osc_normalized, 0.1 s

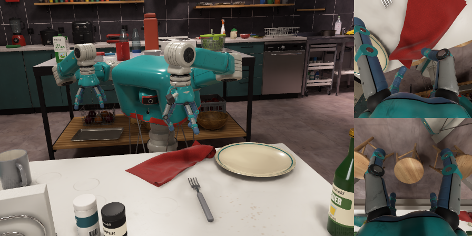R 447 9 102, 0 0 -100, 0 100 0, 126, tips 0 -73 123, 72 0 123, 0 72 123, -72 0 123. L 503 540 122, 0 -1 -100, 90 -43 0, 47, tips 0 31 123, 96 0 108, 0 -30 123, -92 0 112. Camera 1182 1079 426, -74 -60 -31, -63 78 -3

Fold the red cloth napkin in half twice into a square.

[0.000, 0.000, 0.000, 0.000, 0.000, 0.000, -1.00, 0.000, 0.000, 0.000, 0.000, 0.000, 0.000, 0.000, 0.000, 0.000, 0.000, 0.000, 0.000, 0.032, -0.018, -0.007, -0.001, 0.002, 0.106, 0.24, 0.000, 0.000, 0.000, 0.000, 0.000, 0.000, 0.000, 0.000, 0.000, 0.000, 0.000, 0.000]
